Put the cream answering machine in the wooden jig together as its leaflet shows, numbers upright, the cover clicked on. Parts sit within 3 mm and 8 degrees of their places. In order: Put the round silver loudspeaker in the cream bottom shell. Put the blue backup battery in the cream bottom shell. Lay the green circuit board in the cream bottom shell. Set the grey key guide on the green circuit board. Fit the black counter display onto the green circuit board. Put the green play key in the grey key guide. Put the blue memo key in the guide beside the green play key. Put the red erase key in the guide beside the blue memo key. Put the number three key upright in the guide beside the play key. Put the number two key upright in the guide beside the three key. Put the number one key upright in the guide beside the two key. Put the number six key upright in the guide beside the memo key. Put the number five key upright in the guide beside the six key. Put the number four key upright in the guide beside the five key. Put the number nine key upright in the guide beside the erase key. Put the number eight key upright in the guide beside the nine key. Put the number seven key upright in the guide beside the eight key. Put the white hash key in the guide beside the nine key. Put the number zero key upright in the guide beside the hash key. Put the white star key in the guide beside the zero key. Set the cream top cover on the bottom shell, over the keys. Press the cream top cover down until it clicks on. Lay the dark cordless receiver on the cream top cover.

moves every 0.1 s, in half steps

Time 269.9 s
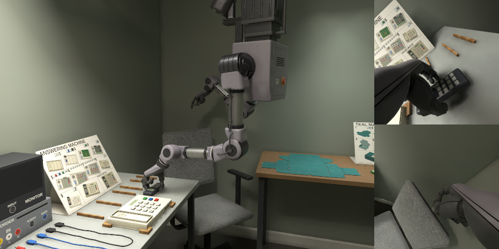C508 R524545759500600500417500555000t533578594i526610621m505540564r489537559l473536554e593543702 L459631594500600501593500464057t515489624i524417625m505417625r489460566l473462560e554570551

Lt500495500i500505500m500505500
Lt500496500i500505500m500505500
Lt500496500i500505500m500505500
Li500505500m500505500
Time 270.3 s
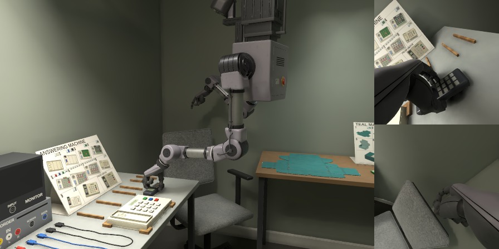C508 R524545759500600500417500555000t533578594i526610621m505540564r489537559l473536554e593543702 L459631594500600501593500464046t515484624i523423626m505423625r489460566l473462560e554570551

Lt500501500i500505500m500502500
Lt500495499i500503499m500502499l500500499
Lt501487498i500505499m500504498r500500497l500500497
L500496500t502480497i500506499m500507498
L500476500t502482497i499507499r500500497
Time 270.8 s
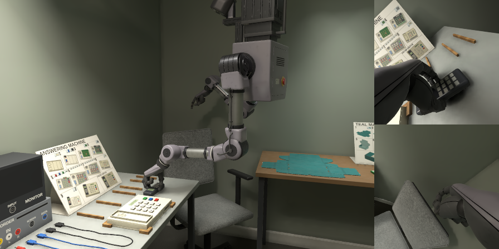C508 R524545759500600500417500555000t533578594i526610621m505540564r489537559l473536554e593543702 L459631594500600500593500464043t515482624i523425625m505425625r489460564l473462558e554570551

L499454498500502500500t501483497i499509498m500509498r500500497l500500498
L497444486499508498500i499510498l500500498
L496444470499516498500r500500497l500500498
L491466450500524500500r500500497l500500498
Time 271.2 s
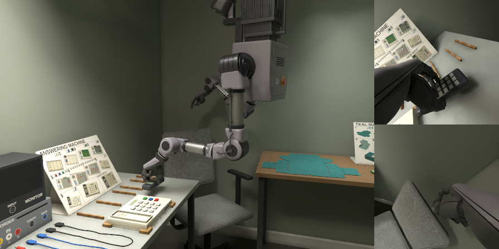C508 R524544759500600500417500555000t533578594i526610621m505540564r489537559l473536554e593543702 L459620591501600500591500458042t515482624i523425625m505425625r489460561l473462555e554570547

L490486436500532500500
L489496427500538500500r500499497l500499498
L489496427500538500500
L490498429500536500500
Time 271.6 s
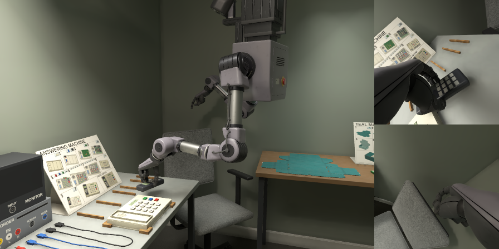C508 R524545759500600500417500555000t533578594i526610621m505540564r489537559l473536554e593543702 L457618577500600500577500437042t515482624i523425625m505425625r488459557l473462553e547567524

L489500427500538500500t502483497r500499499l500499498
L487500428502538499500
L487500428502536499500
L488500426499536498500
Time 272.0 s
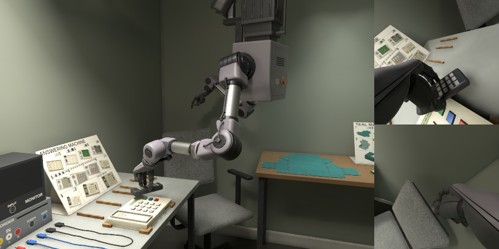C508 R524545759500600500417500555000t533578594i526610621m505540564r489537559l473536554e593543702 L454619562500600500557500418042t515482624i523425625m505425625r488458556l472461551e536555502

L489500427499536498500
L488500426500538500500
L489498427500536500500
L489498427499536498500
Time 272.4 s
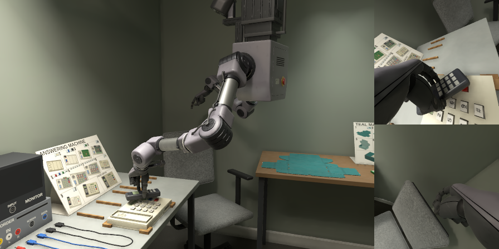C508 R524545759500600500417500555000t533578594i526610621m505540564r489537559l473536554e593543702 L452619547500600499532499405042t515482624i523425625m505425625r488458556l472461551e525541488

L489500427501538497500
L489500427502538499500
L490498429500536500500
L490498429500536500500
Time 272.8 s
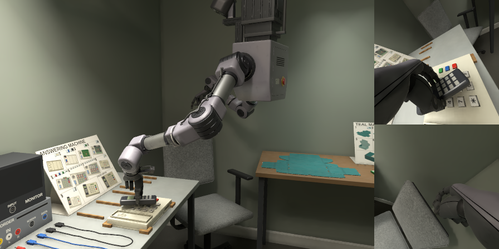C508 R524545759500600500417500555000t533578594i526610621m505540564r489537559l473536554e593543702 L450619531500600500505500400042t515482624i523425625m505425625r488458556l472461551e517533485

L488498430499536498500
L489500427499538498500
L489500432500536500500
L493508445498530501500
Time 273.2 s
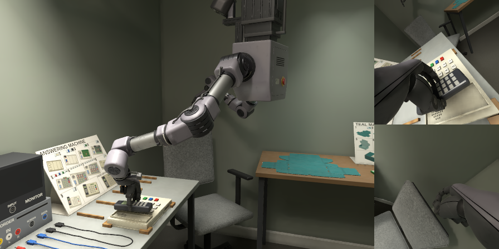C508 R524545759500600500417500555000t533578594i526610621m505540564r489537559l473536554e593543702 L448618516500600501479501402042t515482624i523425625m505425625r488458556l472461551e510533489

L496514459497522499500
L498512477497512499500
hold
hold
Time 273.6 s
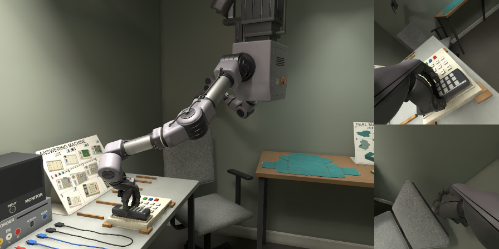C508 R524545759500600500417500555000t533578594i526610621m505540564r489537559l473536554e593543702 L447620510500600500469500405042t515482624i523425625m505425625r488458556l472461551e507535494

hold
hold
hold
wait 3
L500510500
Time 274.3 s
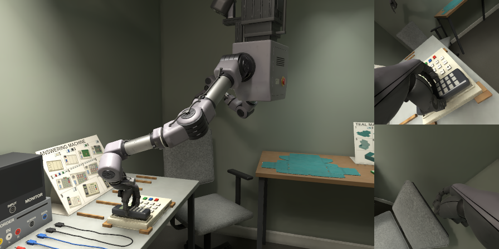C508 R524545759500600500417500555000t533578594i526610621m505540564r489537559l473536554e593543702 L447620510500600499469499405042t515482624i523425625m505425625r488458556l472461551e507535494

L500518500503502501500t501487498i500507499m500506499r500499500l500499500
L499514503t500496500i500502500m500502500
Lt500501500i500499500m500499500r500501500l500501500
Lr500501500l500501500
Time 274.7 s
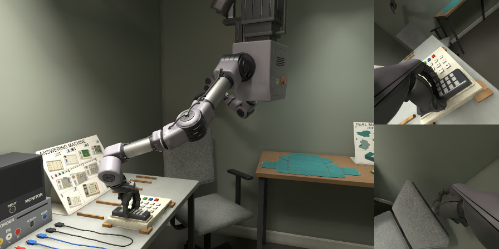C508 R524545759500600500417500555000t533578594i526610621m505540564r489537559l473536554e593543702 L447623511500600501468501405044t515483624i523424625m505424625r488457556l472460551e506537496

Li500499500m500499500
Lt500501500i500499500m500499500
Lt500503500i500497500m500497500
Lt500507500i501494500m500494500r500501503l500500502
Lt500505500r500501505l500501505
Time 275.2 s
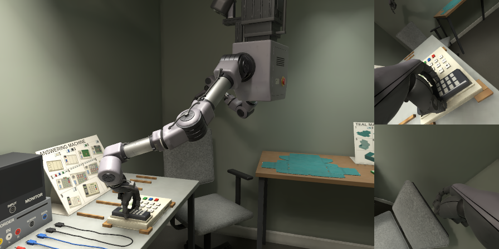C508 R524545759500600500417500555000t533578594i526610621m505540564r489537559l473536554e593543702 L447623511500600501468500405051t515487624i523421625m505421625r488458557l473461551e506537496

Lm500496500r500500506l500502505
Lr500501506l500501505
Li500499500r500501505l500500504
hold
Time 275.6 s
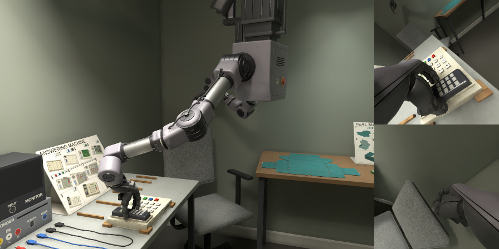C508 R524545759500600500417500555000t533578594i526610621m505540564r489537559l473536554e593543702 L447623511500600500468500405058t515490624i524417625m505417625r489460564l473463558e506537496

hold
hold
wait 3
L500480500
L500456500t500501500i500498500m500498500
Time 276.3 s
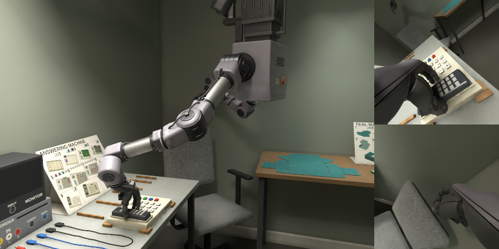C508 R524544760500600500417500555000t533578594i526610621m505540564r489537559l473536554e593543702 L447622511500600500468500405058t515490624i524417625m505417625r489460566l473462559e506536495

L499434498t500505500i500495500m500495500
L504422499t500508500i501492500m500492500
L518414502t500511500i501490500m500490500
L532412508t500511500i501490500m500489500
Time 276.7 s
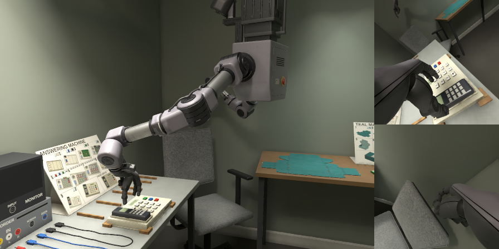C508 R524545759500600500417500555000t533578594i526610621m505540564r489537559l473536554e593543702 L448606511499600500468500405073t515497624i525409625m505409625r489460566l473462559e508519482

L540432511t500512500i501489500m500488500
L534456513t501511499i501489499m500488500
L521480512
hold
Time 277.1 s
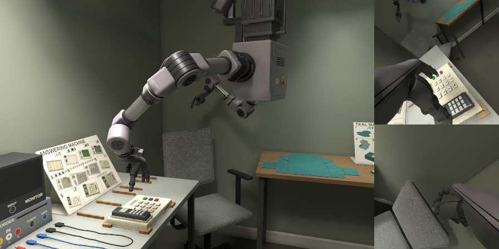C508 R524545759500600500417500555000t533578594i526610621m505540564r489537559l473536554e593543702 L455596513499600500468499405096t515511623i526395625m505395626r489460566l473462559e498489479

hold
L499498498t500501500
hold
hold
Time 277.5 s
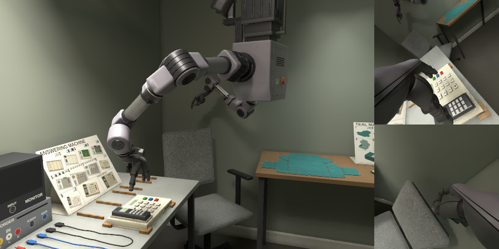C508 R524545759500600500417500555000t533578594i526610621m505540564r489537559l473536554e593543702 L455595513500600500468500405096t515512623i526394624m505394625r489460566l473462559e498489480

hold
hold
hold
hold
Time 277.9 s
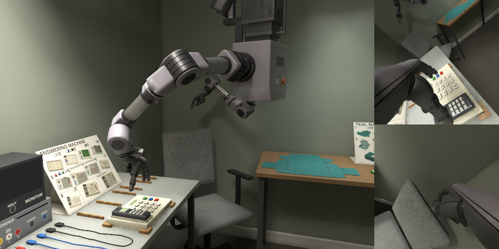C508 R524545759500600500417500555000t533578594i526610621m505540564r489537559l473536554e593543702 L455595513500600500468500405096t515512623i526394624m505394625r489460566l473462559e498489480

hold
hold
hold
hold
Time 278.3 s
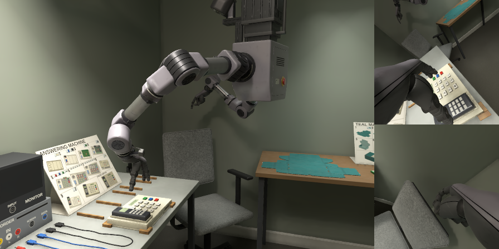C508 R524545759500600500417500555000t533578594i526610621m505540564r489537559l473536554e593543702 L455595513500600500468500405096t515512623i526394624m505394625r489460566l473462559e498489480

done
